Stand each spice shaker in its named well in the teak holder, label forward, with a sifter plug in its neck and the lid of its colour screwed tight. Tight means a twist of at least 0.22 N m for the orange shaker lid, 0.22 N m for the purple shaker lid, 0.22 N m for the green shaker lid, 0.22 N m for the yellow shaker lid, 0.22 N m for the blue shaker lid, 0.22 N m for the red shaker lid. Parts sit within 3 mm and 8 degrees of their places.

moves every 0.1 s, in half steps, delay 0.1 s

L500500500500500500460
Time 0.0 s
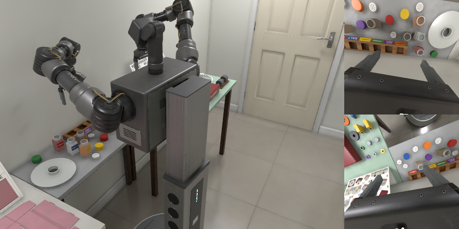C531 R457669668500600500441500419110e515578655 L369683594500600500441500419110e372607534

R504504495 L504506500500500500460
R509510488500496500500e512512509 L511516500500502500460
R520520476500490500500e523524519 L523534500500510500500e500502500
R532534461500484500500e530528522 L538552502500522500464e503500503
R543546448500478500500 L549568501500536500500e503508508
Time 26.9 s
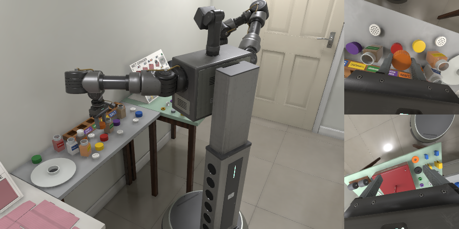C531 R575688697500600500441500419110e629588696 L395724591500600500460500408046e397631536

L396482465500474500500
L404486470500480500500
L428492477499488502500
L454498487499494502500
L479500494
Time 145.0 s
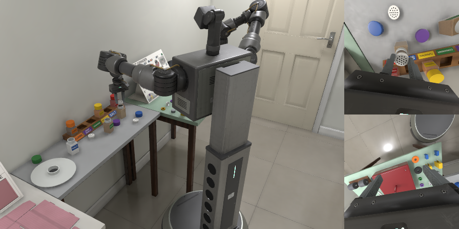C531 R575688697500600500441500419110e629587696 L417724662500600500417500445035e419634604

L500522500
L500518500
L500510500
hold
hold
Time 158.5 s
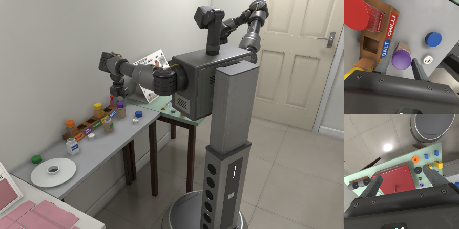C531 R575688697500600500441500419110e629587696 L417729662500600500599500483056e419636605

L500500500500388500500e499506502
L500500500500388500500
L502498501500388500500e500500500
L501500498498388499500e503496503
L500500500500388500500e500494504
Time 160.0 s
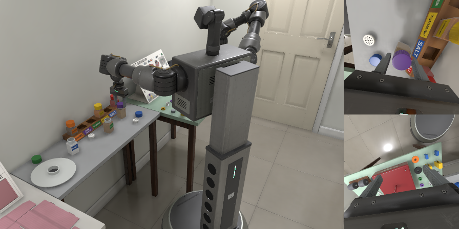C531 R575688697500600500441500419110e629587696 L417729662500600500404500528056e419637605

L500500500500386500500
L500500500500388500500e500504500
L501502498500386500500
L500498500500394500500
L500500500500410500500e501512498
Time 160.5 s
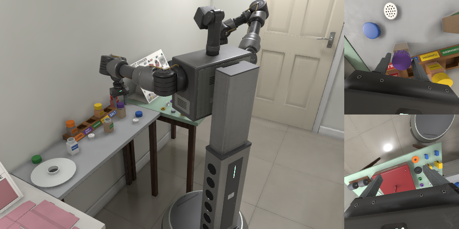C531 R575688697500600500441500419110e629587696 L417729662500600500425500434056e419640605

L500502500500436500500
L500500500500466500500
hold
hold
L501500498500502500477
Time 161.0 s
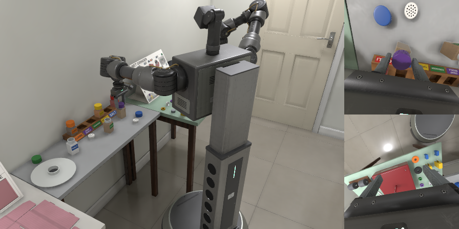C531 R575688697500600500441500419110e629587696 L417729662500600500448500415056e419640605

hold
hold
hold
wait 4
L500506500
L500510500500504500500
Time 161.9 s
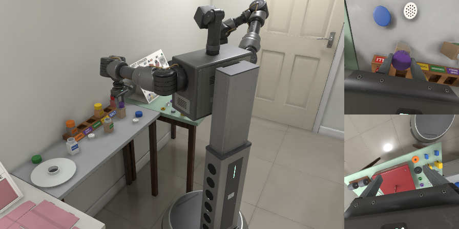C531 R575688697500600500441500419110e629587696 L417729662500600500447500415046e419641605

L500512500500526500500
L500512500501554498500
L500512500501584498500
L500512500500604500500
L500512500500612500500e503480503
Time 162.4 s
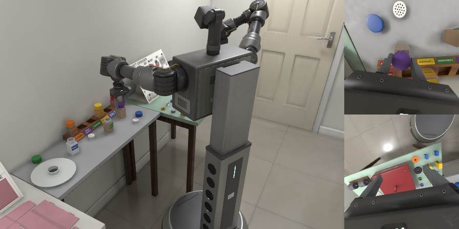C531 R576688697500600500441500419110e629587696 L417729662500600500416500446046e420638606

L500512500501614498500e502476505
L500512500501612498500
L499512502500614500500
L499512502500614500500
L500512500500614500500
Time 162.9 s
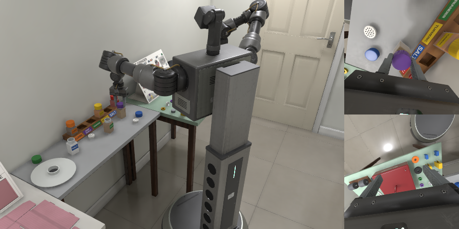C531 R576688696500600500441500419110e629587696 L417729662499600500410499543046e421632607

L500512500500614500500e503492503
L500512500498616499500e505506504
L500512500498614499500e501510503
L502512501500612500500e502508501
L502512501500614500500e499502502
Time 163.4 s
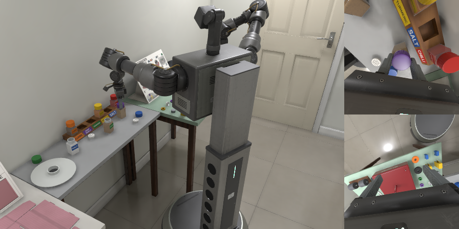C531 R576688697500600500441500419110e629587696 L417729662500600500488500599046e421630607

L502512501500614500500e502506501
L502512501500614500500e500508500
L502512501500614500500e499506502
L500512500498614499500e502506505
L501512498500614500500e502510501
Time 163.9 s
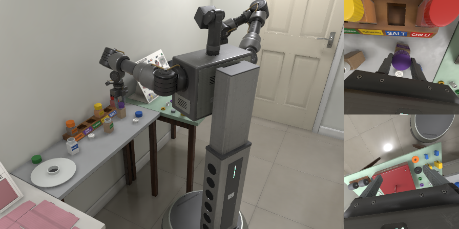C531 R575688697500600500441500419110e628586696 L417730662500600500578500563046e422630608

Re501502498 L501512498500616500500e499510497
L501512498500614500500e498506499
L501512498500614500500e502506501
L499512497500614500500e498506499
L499512497500614500500e502504501
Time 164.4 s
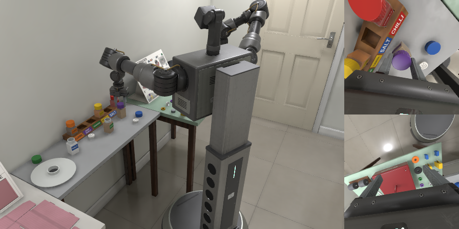C531 R576688697500600500441500419110e629587696 L417730662500600500594500466046e422630608

L499512497500614500500e502506501
L499512497500614500500e500508500
L499512497500610500500e501498503
L499510497500596500500e503494503
L499508497500576500500e503490503
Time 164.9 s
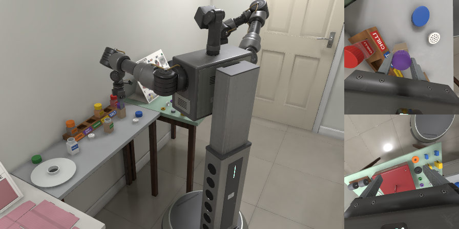C531 R576688697500600500441500419110e629587696 L417730662500600500524500403046e422629609

L499506497500544500500
L498504499
L498502499
hold
hold
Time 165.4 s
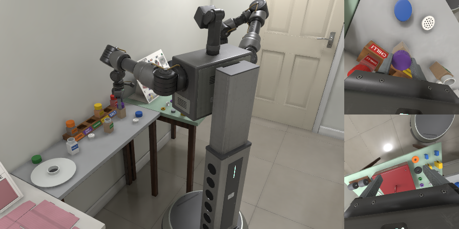C531 R575688697500600500441500419110e629587696 L417730662500600500497500400046e423628609

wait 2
L498502499500500500514
L498502499500500500510
hold
L500502500
L502500501500494500500
L502498501500482500500
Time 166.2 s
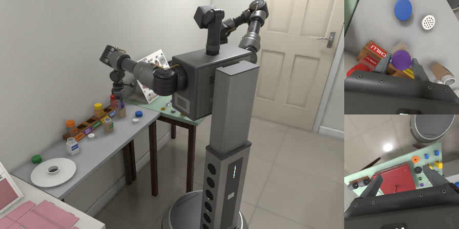C531 R575688697500600500441500419110e629587696 L417730662500600500498500400056e423628609

L500498500500458500500
L500500500500432500500
L498500499500410500500
L498498499500398500500
L500498500500392500500
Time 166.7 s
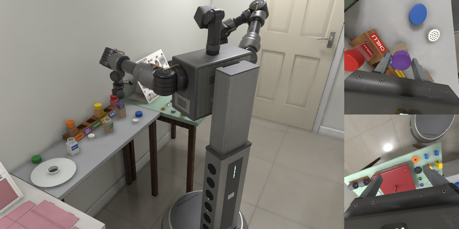C531 R575688697500600500441500419110e629587696 L417730662501600500550500413056e421632607

L502500501500390500500
L500500500499390502500
L500500500499390502500
L500500500500390500500e497516497
L501500498498390499500e502506501
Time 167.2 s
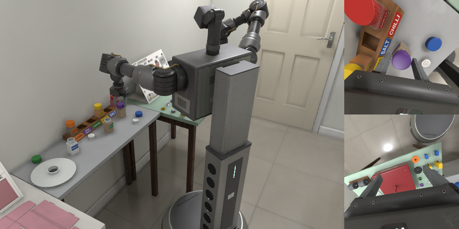C531 R575688697500600500441500419110e629587696 L417730662500600500600500495056e420638606

L501500498496390499500e506500507
L500500500494392498500e510498512
L500500500493392495500
L500498500494390493500e506506502
L500500500497390492500e497506492
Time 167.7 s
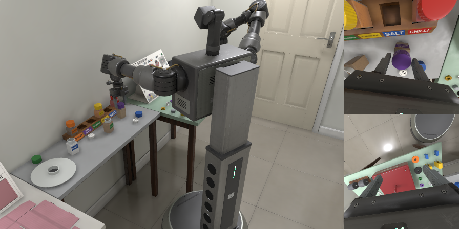C531 R575688697500600500441500419110e629587696 L417730662504600497559500580056e421639607

L500500500497392490500e490504488
L501500498499394491500
L500500500501400492500
L502500501500418494500e482514469
L500500500501444496500
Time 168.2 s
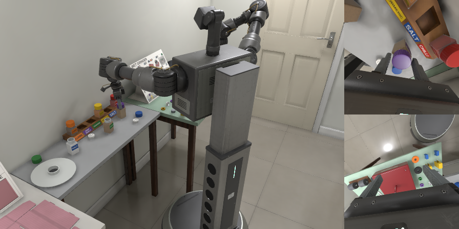C531 R575688697500600500441500419110e629587695 L417730662512599504470500595056e417642602

L500500500501468496477
L500500500501486498500
hold
hold
hold
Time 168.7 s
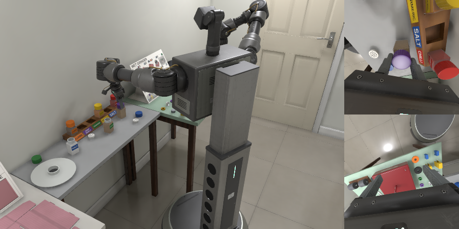C531 R575688697500600500441500419110e629587695 L417730662512599507451500587046e415643600

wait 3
L500506500
L500510500500504500500
L500512500500526500500
L500512500500554500500
L501512498500582500500
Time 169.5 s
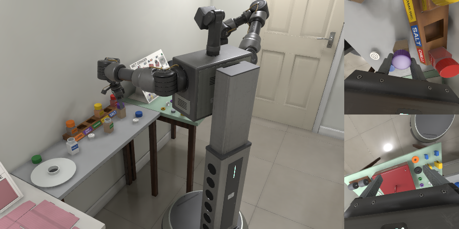C531 R576688696500600500441500419110e629587695 L417730662513599505468500595046e417642602

L501512498500602500500
L501512498500610500500
L500512500500608500500
L500512500500596500500
L498510499502574501500
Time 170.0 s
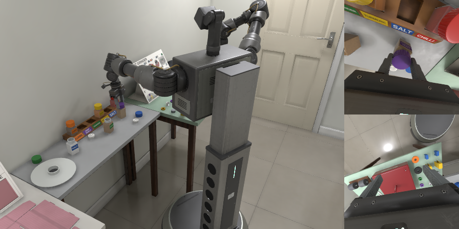C531 R576688697500600500441500419110e629587695 L417730662512599492554500584046e427638613

L498498495502542501500
L492484488500514500500
L477466470500482500500e465464463
L466458449500454500500
L456462434500422500500
